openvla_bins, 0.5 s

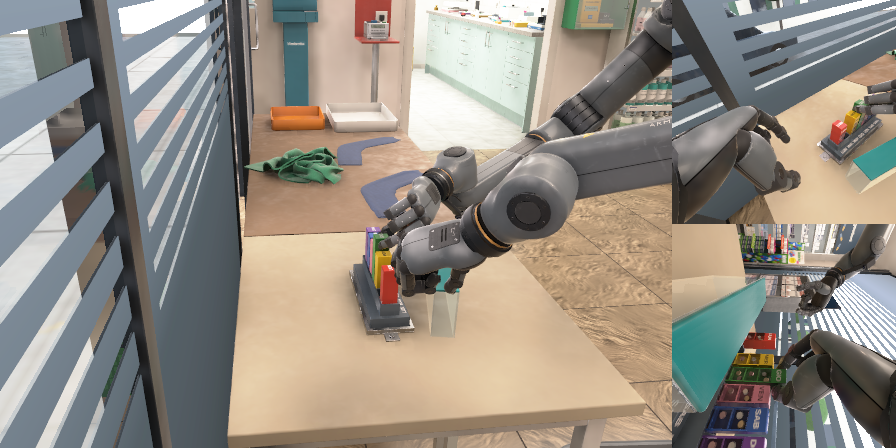R 83 24 997, -84 55 6, 2 13 -99, 7, tips 17 30 123, 25 62 124, 6 45 63, -14 43 56. L 124 80 763, 7 66 75, 99 6 -15, 28, tips 17 -16 123, 26 -77 125, 6 -44 75, -13 -40 66. Base. Camera 552, 1 -92 -40

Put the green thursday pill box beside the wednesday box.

128 128 128 128 128 128 29 125 115 131 129 143 132 128 128 128 128 128 128 128 128 128 128 128 128 74 128 128 128 128 128 128 128 128 128 128 128 128 128 128 128
